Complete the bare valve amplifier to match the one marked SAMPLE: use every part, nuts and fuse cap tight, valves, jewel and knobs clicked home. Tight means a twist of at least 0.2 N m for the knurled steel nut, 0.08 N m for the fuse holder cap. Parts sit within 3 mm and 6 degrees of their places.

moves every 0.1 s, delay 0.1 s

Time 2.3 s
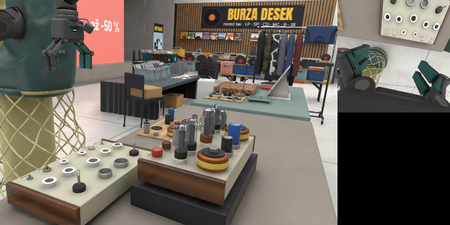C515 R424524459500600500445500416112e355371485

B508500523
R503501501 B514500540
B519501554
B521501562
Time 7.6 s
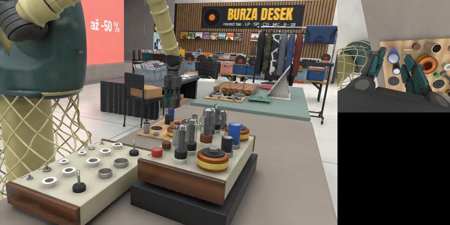C515 R510578593500600500571500430049e465423537

R499516500e508515494
R500518500e508516497
R500516500e507514499
R500513500e506512498
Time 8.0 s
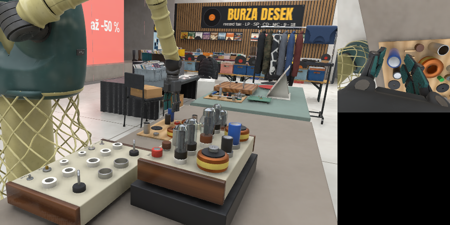C515 R509584593499600500571501430049e469429536

R499509500e505509495
R500506500e504508494
R500503500e503505496
Re501502498
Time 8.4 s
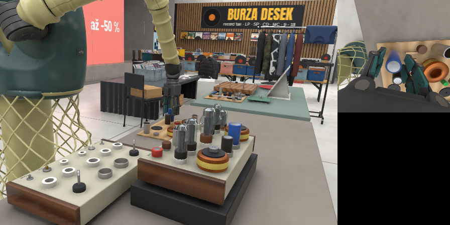C515 R510588593500600500571500430049e471433534

hold
R499500500500500500460
R500499500500500500460
R500500500500500500460
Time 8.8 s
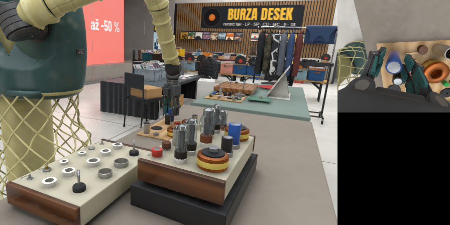C515 R509589593500600500571500430046e471434533

R500500500500500500490
R500500500500500500490
R500500500500500500490
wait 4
R500493500
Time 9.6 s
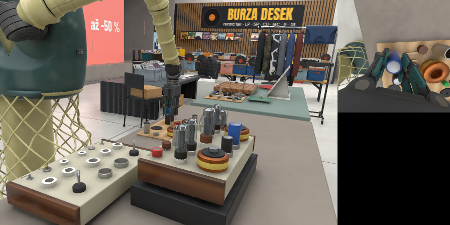C515 R510589593500600500571500430032e471434533

R500486500
R500477499
R499471498e491481488
R498464489e488475480
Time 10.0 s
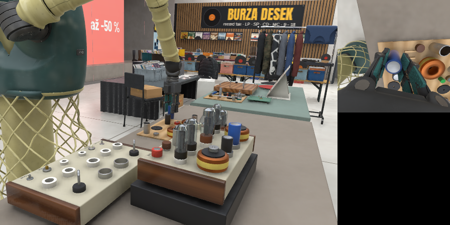C515 R509583593500600500571500430032e469430532

R495464476e486473472
R492470463500500500500e485474464
R489480454e485479461
R488488449500501500500e485483461
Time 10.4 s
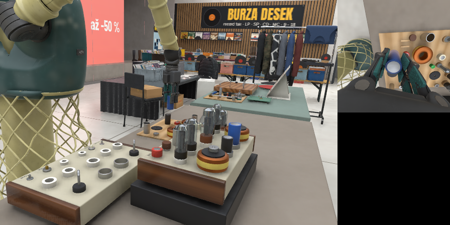C515 R507569584500600500571500430032e463418521

R489493448e486487462
R488496446e486489462
R488496446499501501500e485490463
R488497446e484491462
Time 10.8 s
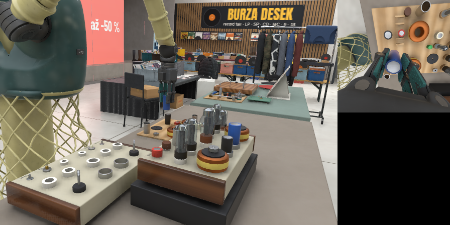C515 R502565561501600500570500429032e456412504

R488496445e482492461
R488495444e480492460
R488495445500501500500e478493460
R488495446e476495460
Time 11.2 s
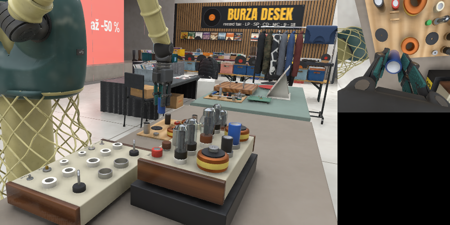C515 R496564537500600500570500429032e448408487

R489495446e475496460
R488495446e474498460
R489495446499501500500e473499462
R489496446e471501462
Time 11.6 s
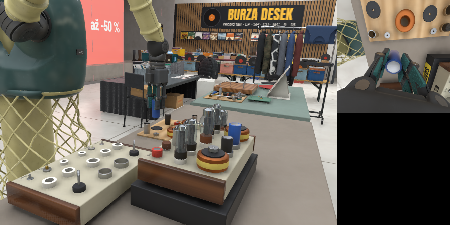C515 R490562514500600501569500428032e436406469

R488496446e469502462
R488496446499501501500e468502464
R488496446e467503465
R488495446499501500500e465504466
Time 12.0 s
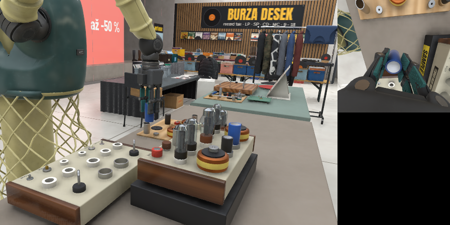C515 R485560491500600500568500427032e422407452

R489495447
R489495446
R489495447e464508470
R490496447500501500500e464510471
